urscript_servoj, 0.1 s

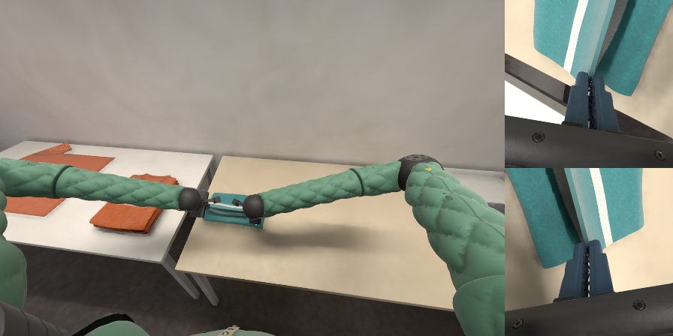R joints 78 23 -110 121 37 -84 18, 600 52 77, 49 0 -87, 87 1 49, 4. L joints 84 64 -120 131 30 -62 -1, 599 293 77, 49 0 -87, -87 0 -49, 4. Torso joints 777. Base. Camera 148 15 745, 75 10 -66, 13 -99 0
servoj([1.3534, 0.4069, -1.9255, 2.1204, 0.6462, -1.4585, 0.3178]) # right
rq_move(246) # right
servoj([1.4616, 1.1180, -2.0907, 2.2947, 0.5202, -1.0756, -0.0196]) # left
rq_move(246) # left
set_torso([0.777])
set_base([0.000, 0.000, 0.0000])

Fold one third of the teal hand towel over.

servoj([1.3494, 0.3957, -1.9495, 2.1514, 0.5810, -1.5008, 0.3637]) # right
rq_move(242) # right
servoj([1.4361, 1.1320, -2.0928, 2.3239, 0.4249, -1.0973, 0.0232]) # left
rq_move(241) # left
set_base([0.000, 0.000, 0.0001])
